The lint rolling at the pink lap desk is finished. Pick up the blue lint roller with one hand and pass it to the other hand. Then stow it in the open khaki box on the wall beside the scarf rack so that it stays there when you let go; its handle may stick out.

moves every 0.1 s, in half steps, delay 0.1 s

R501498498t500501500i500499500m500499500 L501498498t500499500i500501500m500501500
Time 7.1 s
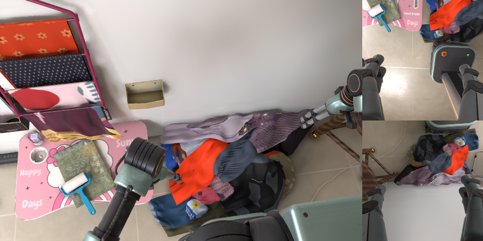C566 R622729353500600500401500486126t500425646i512574647m488574647e633695278 L485720300500600500599500513126t500575645i512426647m488426647e457665226

R491502506500504507500t500509500i500491500m500491500 L484498506499498502500t500491500i500509500m500509500
R477506515497508518500t500512500i500488500m500488500 L457496516495492504500t500488500i500512500m500512500
R465506524496514527500t500511500i500489500m500489500 L431496525494488505500t500489500i500511500m500511500
R457498529492518531500t500508499i500490499m500490499 L415496530494486505500t500492500i500511500m500511500
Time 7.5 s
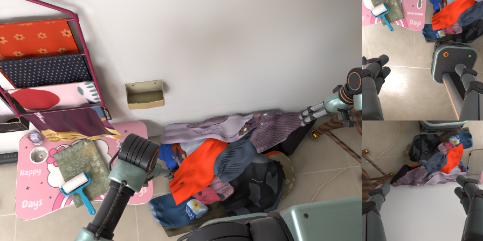C566 R619730355492600499401492490112t500435646i512564647m488564647e634695280 L479720302498600498599502517112t500565646i512436647m488436647e454663227

R454488526488518533500t500507500i500489500m500489500 L406494529495484504500t500493500i500511500m500511500
R454480524487518532500t500506500i500489500m500489500 L404490528497482505500t500494500i500511500m500511500
R455470522484518533500t500506500i500488500m500488500 L400488527499482504500t500494500i500511500m500511500
R456464520484518533500t500507500i500489500m500489500 L404490525500482503500t500494500i500511500m500511500
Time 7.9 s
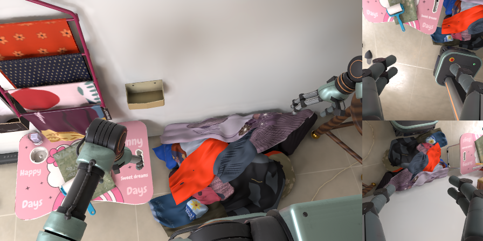C566 R609727360470595493405470505091t500443646i512551647m488551647e637693288 L459719308496600494596506528092t500557646i512448647m488448647e446652234

R457456519481516533500t500508500i500489500m500489500 L401486522503482502500t500493500i500511500m500511500
R458452517480516532500t500508500i500488500m500488500 L403486519503482502500t500492500i500511500m500511500
R460446518480516532500t500509500i500490500m500490500 L400484517506484502500t500491500i500511500m500511500
R461444517481514530500t500509500i500495500m500495500 L404484515509484501500t500491500i500505500m500505500
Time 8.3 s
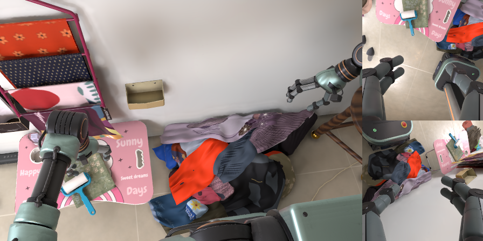C566 R599718364448584485415451522069t500452646i512538647m488538647e639690296 L438717313496600494591506541071t500549646i512461647m488461647e442644237

R462440515478514531500t500509500i500496500m500496500 L403480512510484503500t500491500i500505500m500505500
R462438515478514531500t500510500 L403480509510482503500t500491500
R466442513479514529500t500503499i500495499m500495499 L409482507512484501500t500498499i500503499m500503499
R472450512483512524500t500510498i500490498m500490498 L425484505512488501500t500490498i500510498m500510498
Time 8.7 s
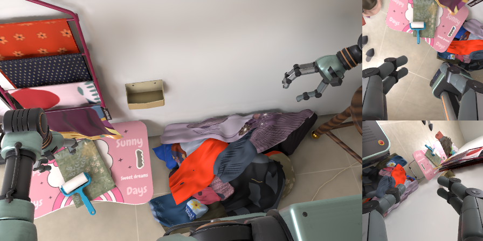C566 R590705368430568480430439538053t500463646i512533647m488533647e640686303 L417714316496600501585503552055t500538646i512467647m488467647e440638240

R483464507487508518500t500503500i500498500m500498500 L450486501508492503500t500498500i500502500m500502500
R493482503t500510499i500496500m500496500 L478492499t500490498i500506499m500506499
Rt500499501i500505501m500505501 Lt500500501i500495501m500495501
hold
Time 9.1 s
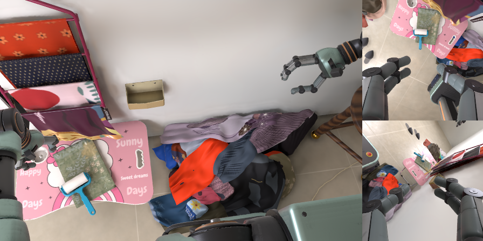C566 R586699369422559478439436546041t500470645i512528646m488528646e640685305 L408712317495600505583501556042t500532645i512472646m488472646e440638241

Lt500503501
Li500498500m500498500
Rt500499500 L503496495
R502498497 L506494495
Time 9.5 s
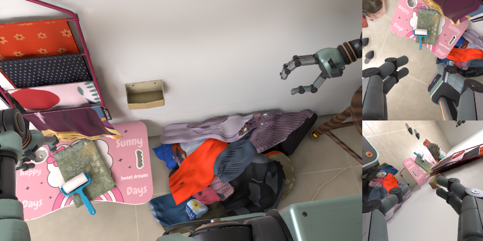C566 R586699369422559478439436546048t500467646i512532647m488532647e640685305 L408712317495600505583501556049t500534646i512468647m488468647e440638241

hold
hold
hold
R504500498
R504506498e499506502 L502504497e500506500
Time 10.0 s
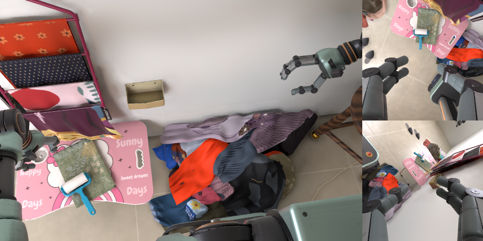C566 R586699369422559478439436546048t500466646i512532647m488532647e640685305 L409712316495600505583502556049t500534646i512468647m488468647e439636240

R502516497e499518502 L502514497e500516500
R501526498e498528503 L502524497e500530500
R501536498e498536503 L501534498e500540500
R503542500e499542502 L501542498e502550501
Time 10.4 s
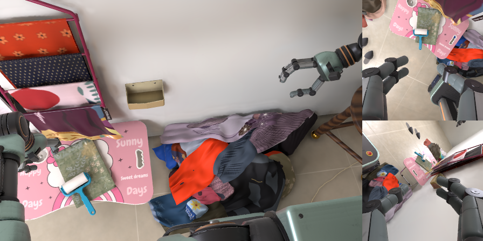C566 R586704369422559478439436546048t500466646i512532647m488532647e641688305 L409716316495600505583501556049t500534646i512468647m488468647e439639240

R501552498e497546500 L501552498e504560501
R501554498e497546500 L502552497e504562501
R501550498e497544500 L502548497e504556501
R503544500e499542502 L501542498e502550501
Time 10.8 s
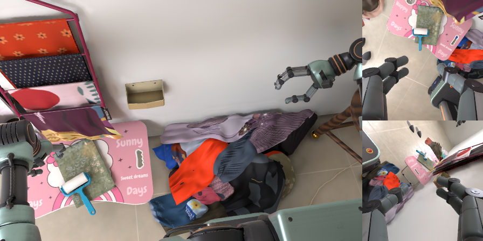C566 R586715369422559478439436546048t500466646i512532647m488532647e640698305 L409727316495600505583501556049t500534646i512468647m488468647e440650240

R504544498e499544502 L503542500e502550501
R501542498e499544502 L503540500e500546500
R501542498e499544502 L504542498e500546500
R501544498e499544502 L502542497e500548500
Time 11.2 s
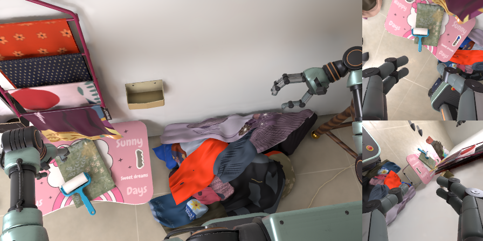C566 R586724369422559478439436546048t500466646i512532647m488532647e641707305 L409736316495600505583501556049t500534646i512468647m488468647e440660240

R504540498e499542502 L501540498e500546500
R502542497e499542502 L501540498e502548501
R501540498e499542502 L501538498e500544500
R501542498e499542502 L502540497e500544500
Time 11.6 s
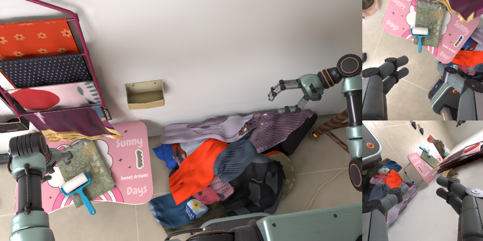C566 R586733369422559478439436546048t500466646i512532647m488532647e641716305 L409746316495600505583501556049t500534646i512468647m488468647e440669240

R503540500e498542503 L502540497e500542500
R501540498e499542502 L501538498e500544500
R501542498e499542502 L501540498e502548501
R501542498e499542502 L501542498e502548501
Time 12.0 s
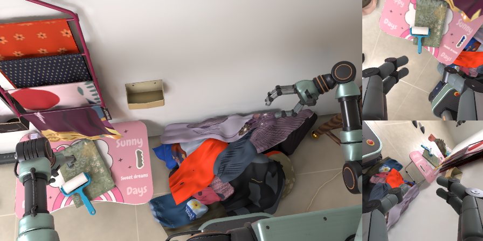C566 R586742369422559478439436546048t500466646i512532647m488532647e641725305 L409754316495600505583501556049t500534646i512468647m488468647e440678240

R501544498e499542502 L502542497e502548501
R501538498e499540502 L501536498e500542500
R501538498e499540502 L503536500e500542500
R503540500e500542503 L503540500e500544500
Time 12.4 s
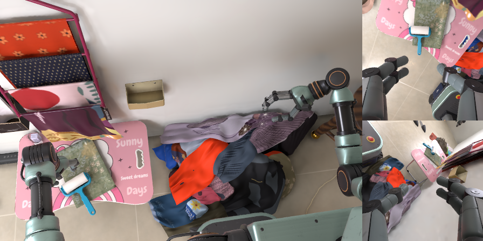C566 R586751369422559478439436546048t500466646i512532647m488532647e640734305 L409763316495600505583502556049t500534646i512468647m488468647e440687240

R503540500e500542503 L501538498e500542500
R501534498e500542503 L501532498e497534500
R501526498e499536504 L501524498e496524499
R501514498e499522504 L502514497e497516500
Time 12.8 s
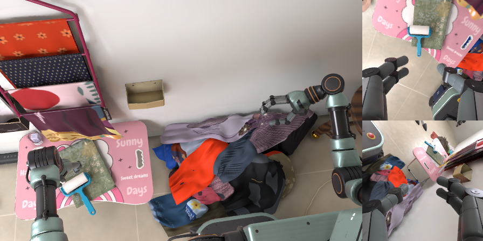C566 R586759369422559478439436546048t500466646i512532647m488532647e641743305 L409771316495600505583501556049t500534646i512468647m488468647e440695240

hold
hold
hold
L501500498
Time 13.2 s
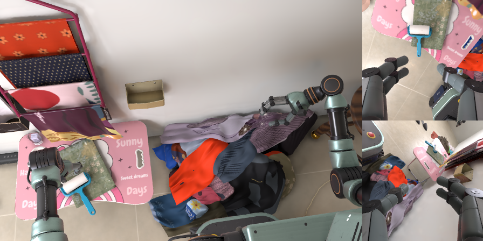C566 R586760369422559478439436546048t500466646i512532647m488532647e641746305 L409773316495600505583502556049t500534646i512468647m488468647e439696240

hold
R501502498
R503506500 L501502498
R503514500e499514502 L501512498e500512500
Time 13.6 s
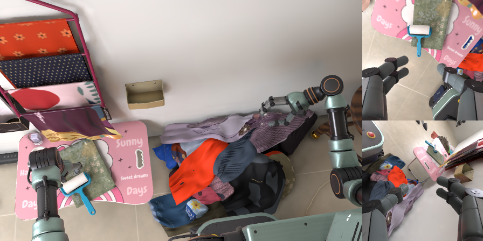C566 R586761369422559478439436546048t500466646i512532647m488532647e641746305 L409773316495600505583502556049t500534646i512468647m488468647e440697240

R501524498e499526502 L502522497e498522499
R501532498e499536502 L502532497e498532499
R501540498e499540502 L501540498e502546501
R501548498e499544502 L501548498e504558501
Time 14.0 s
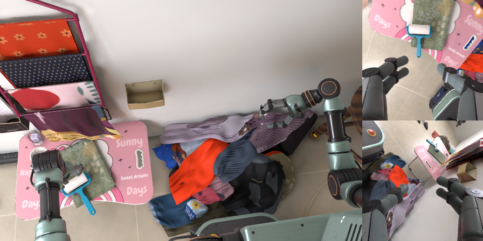C566 R586767369422559478439436546048t500466646i512532647m488532647e641751305 L409779316495600505583501556049t500534646i512468647m488468647e439702240

R501554498e498546499 L503552500e504564501
R501548498e499544502 L503546500e502554501
R501546498e499544502 L501544498e502550501
R501544498e499544502 L501542498e500548500
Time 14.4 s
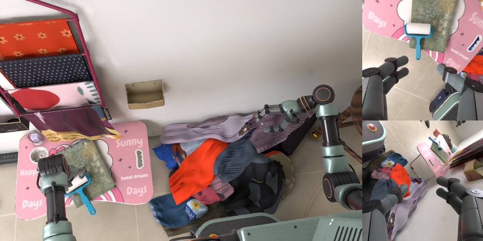C566 R586777369422559478439436546048t500466646i512532647m488532647e641760305 L409790316495600505583501556049t500534646i512468647m488468647e440713240

R501544498e499542502 L501542498e500546500
R503540500e499542502 L501538498e500542500
R503540500e499542502 L501540498e500544500
R501542498e499544502 L501542498e502548501
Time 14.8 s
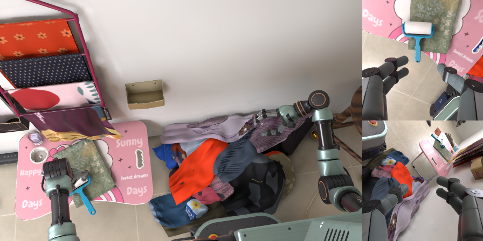C566 R586787369422559478439436546048t500466646i512532647m488532647e641769305 L409799316495600505583501556049t500534646i512468647m488468647e440722240

R500542500e499544502 L501542498e500548500
R500544500e499544502 L501540498e500546500
R501544498e499544502 L501542498e500548500
R501544498e500544500 L501542498e502548501
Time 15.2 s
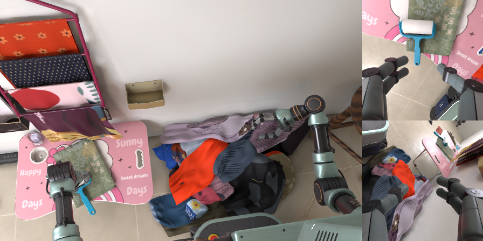C566 R586796369422559478439436546048t500466646i512532647m488532647e640779305 L409808316495600505583501556049t500534646i512468647m488468647e440732240

R501544498e499544502 L501542498e502548501
R501542498e499542502 L503540500e500546500
R501540498e499542502 L503540500e500544500
R501540498e499542502 L501540498e500546500
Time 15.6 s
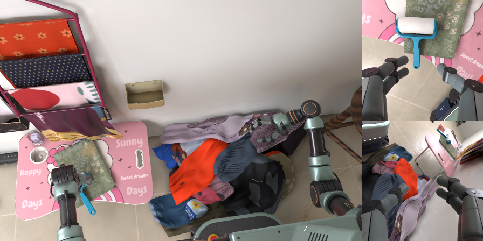C566 R586805369422559478439436546048t500466646i512532647m488532647e640788305 L409818316495600505583501556049t500534646i512468647m488468647e440741240

R502538501e499542502 L501538498e500542500
R502542501e499542502 L501540498e500544500
R501542498e499542502 L501540498e500544500
R501542498e500542500 L500540500e500544500
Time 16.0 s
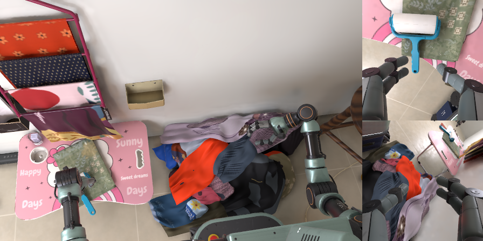C566 R586814369422559478439436546048t500466646i512532647m488532647e640797305 L409826316495600505583501556049t500534646i512468647m488468647e440750240

R501534498e499542502 L500534500e497538500
R501528498e499540504 L501526498e496526499
R501518498e499526504 L501516498e497516500
hold
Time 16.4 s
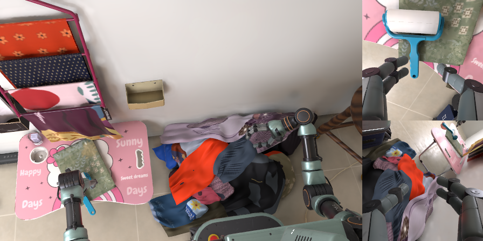C566 R586821369422559478439436546048t500466646i512532647m488532647e641806305 L409834316495600505583502556049t500534646i512468647m488468647e439757240

hold
hold
hold
hold
L483518496500500497500
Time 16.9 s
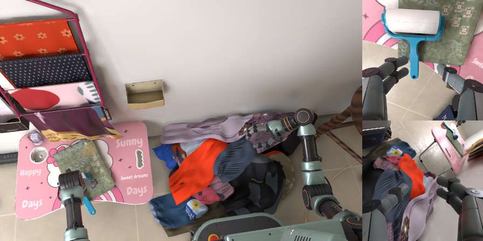C566 R586822369422559478439436546048t500466646i512532647m488532647e641807305 L409834316495600505583501556049t500534646i512468647m488468647e439758240

L469540495498500496500
L468564497496500495500
L475570497497500498500
L487564498
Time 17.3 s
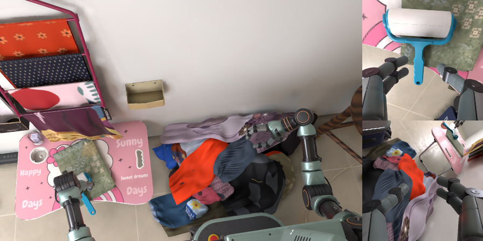C566 R586822369422559478439436546048t500466646i512532647m488532647e641807305 L404841315498600504583500556049t500534646i512468647m488468647e443771244

L496550499499500502500t500496500i500504500m500504500
L500526500t500495500i500505500m500505500
L500508500t500495500i500505500m500505500
Lt500495500i500505500m500505500
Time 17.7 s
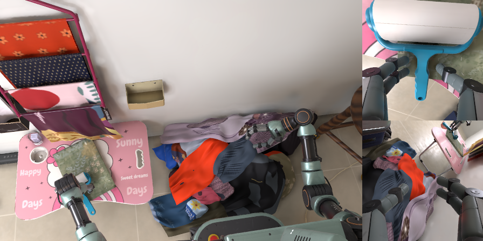C566 R586822369422559478439436546048t500466646i512532647m488532647e641807305 L402852315499600503583500556044t500531646i512470647m488470647e448780249

Lt500495500i500505500m500505500
Lt500495500i500505500m500505500
L501498498t500495500i500505500m500505500
Lt500495500i500505500m500505500
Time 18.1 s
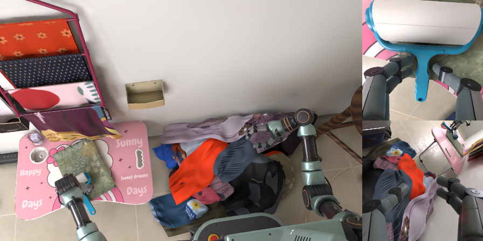C566 R587822369422559478439436546048t500466646i512532647m488532647e641807305 L402852315498600503583500556033t500526646i512476647m488475647e448780250

Lt500495500i500505500m500505500
Lt500495500i500505500m500505500
Lt500494500i500505500m500505500
Lt500494500i500505500m500505500
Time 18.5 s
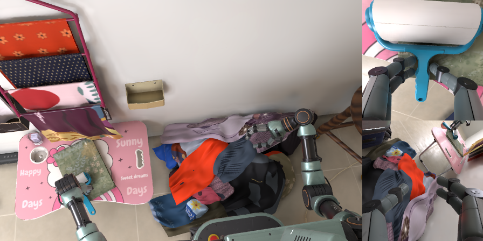C566 R586822369422559478439436546048t500466646i512532647m488532647e641807305 L402853315498600503583500556023t500520646i512481647m488480647e448780249

Lt500499500i500505500m500501500
L500500500t500498499i500501500
Lt500488495i500508497m500509497
Lt500478491i500514494m500516494
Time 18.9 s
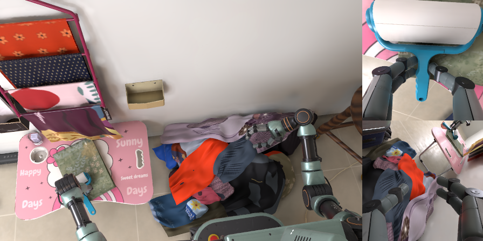C566 R586822369422559478439436546048t500466646i512532647m488532647e641807305 L402852315498600503583500556019t500519646i512484647m488481647e448780250

Lt500472486i500520491m500522491
hold
hold
R496490502497502505500 L506470502507498490500t500475487m500521492
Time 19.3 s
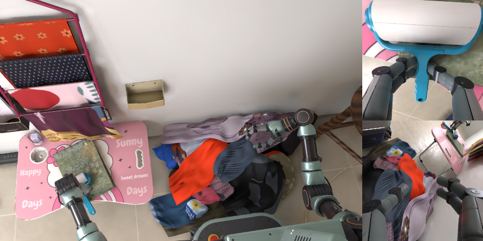C566 R586822369422559478439436546048t500466646i512532647m488532647e641807305 L402853315498600503583500556015t500516645i512485646m488482646e448780250

R491480506491504509500 L518440506513494482500
R487474508488506514500 L542428517516492477500
R483470507486506517500 L567434530519492474500
R480468508484508518500 L584444540518494471500
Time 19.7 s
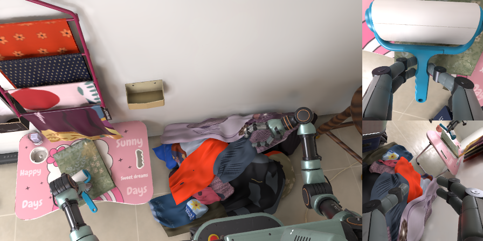C566 R585819370419553477443435551048t500466646i512532647m488532647e640806306 L406844317508599510580488558015t500515645i512485646m488482646e444773245

R480466508484508518500 L592454543517494473500
R481466509483508520500 L597462547517492476500
R481466509483508520500 L595464546517490476500
R481468509484508518500 L595466546517490476500
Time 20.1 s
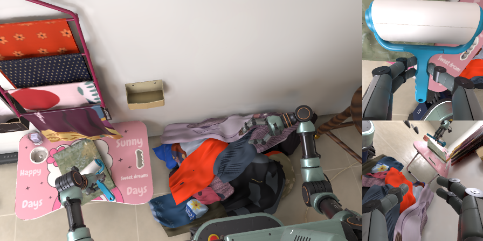C566 R580812372411540476455435561049t500466646i512532647m488532647e640805308 L425835327524594523573467559015t500515645i512485646m488482646e441765241

R481466509484508518500 L597466547519490477500
R480466510484508518500 L595466546518490478500
R480468510483508517500 L595466546518488478500
R480468510483508517500 L594466544519486477500
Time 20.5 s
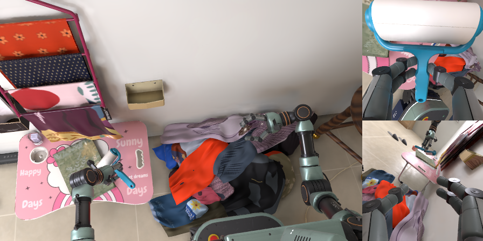C566 R576805374406525478467438571049t500466646i512532647m488532647e639805309 L445828337537586536562449559015t500515645i512485646m488482646e440762240

R483468510483508520500 L595464543520486475500
R485468511484508518500 L592460543520488475500
R482468512484508518500 L596458544522488476500
R481468513484508518500 L593456542525488476500
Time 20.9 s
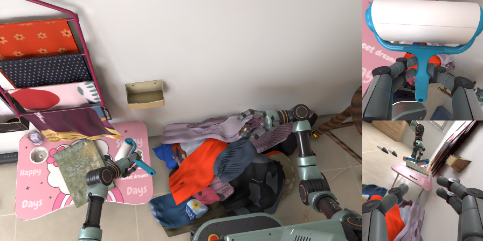C566 R572798376402510481479444580049t500466646i512532647m488532647e637805309 L464821347546573550547432556015t500515645i512485646m488482647e441764239

R482468514483508520500 L593454539525488476500
R482466514483508520500 L593452539526488474500
R484468513484506518500 L588450538526490477500
R484468513484506518500 L589446537527490475500
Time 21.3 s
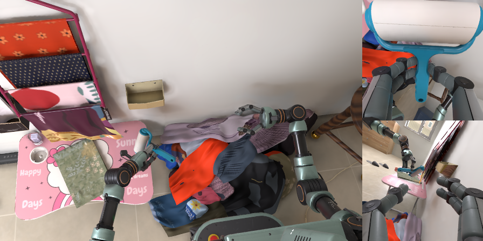C566 R568791379401495486490452587049t500466646i512532647m488532647e634805309 L484811356552554566529416546015t500515645i512485646m488482647e446775238

R484468516484508518500 L587442537527488475500
R484468516484508518500 L585438539527488475500
R484468516484506518500 L580438540526488477500
R484468516483506520500 L576434542526484477500
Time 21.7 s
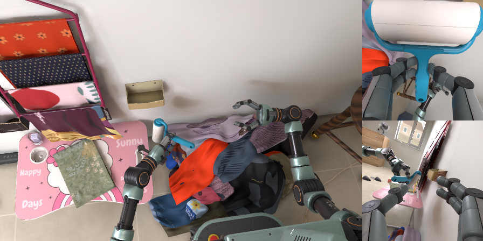C566 R564785383402481492500461592049t500466646i512532647m488532647e631805309 L502800364554531578510405531015t500515645i512485646m488482647e459794241

R484468516483508520500 L570434547525482476500
R484470516483508517500 L563432552523480475500
R483468517483506517500 L556434559520480472500
R484468516484506518500 L548436566517480473500
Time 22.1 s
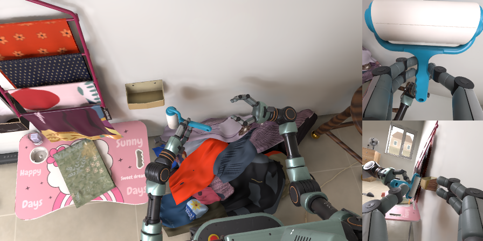C566 R560778387405468500509474596049t500466646i512532647m488532647e627805308 L516786375547507588490401513015t500515645i512485646m488482647e486813251

R484470516486506517500 L544438573517480473500
R486476512487506515500 L533448570515482479500
R490480510490506510500 L521460559512484484500
R495488504495504507500 L510478534507490490500
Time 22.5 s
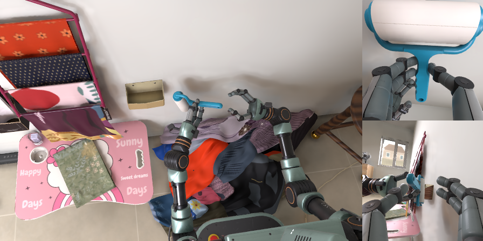C566 R557772390410457508515486598049t500466646i512532647m488532647e623805308 L524773390534489593471404499015t500515645i512485646m488482647e514817266

hold
hold
hold
hold
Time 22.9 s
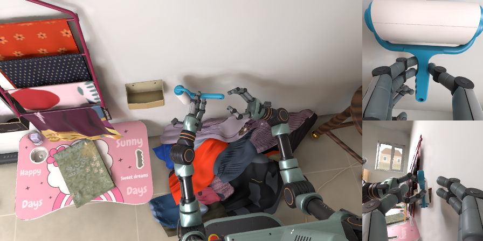C566 R557771391411455510517488598049t500466646i512532647m488532647e622805307 L525771394529485594467406495015t500515645i512485646m488482647e520816269

hold
R498498499
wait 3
R476482495501500498500t500505500i500495500m500495500
R452468495
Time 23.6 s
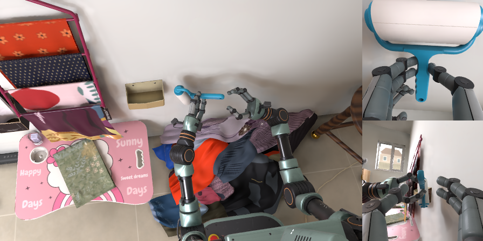C566 R556771391411455510517488598049t500466646i512532647m488532647e622805307 L525771394529485594467406495015t500515645i512485646m488482647e520816269

R445464498501500498500t500505500i500495500m500495500
R454474502501500498500t500506499i500496499m500496499
R472484502t500503500i500497500m500497500
R488492499t500505500i500495500m500495500
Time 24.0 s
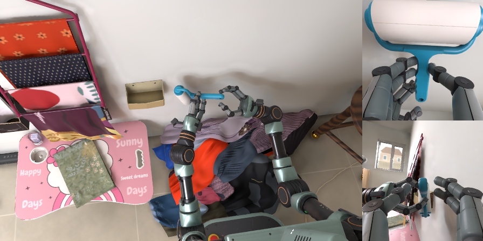C566 R547765391411456510517487598038t500472646i512527647m488527647e615802308 L525771394529485594467406495015t500515645i512485646m488482647e520816269

Rt500504500
Rt500505500i500495500m500495500
Rt500505500i500495500m500495500
Rt500505500i500495500m500495500
